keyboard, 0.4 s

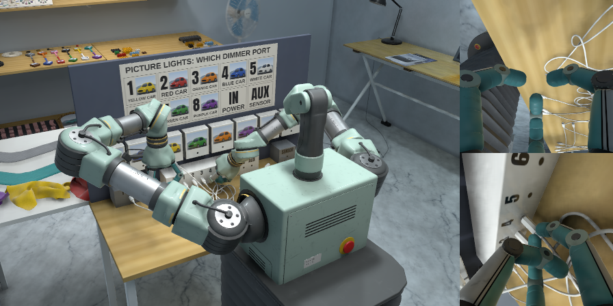R -53 887 1466, -47 77 44, 22 58 -78, 15, tips 0 28 102, 8 3 146, -9 3 146. L -205 737 1161, -1 100 0, -65 0 76, 28, tips 0 22 132, 19 -11 133, -19 -11 132. Base. Camera 924, 0 47 88, 100 0 0

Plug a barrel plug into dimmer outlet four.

R> w1 x14 thumb 0 0 -1 index 8 10 7 middle -5 7 5
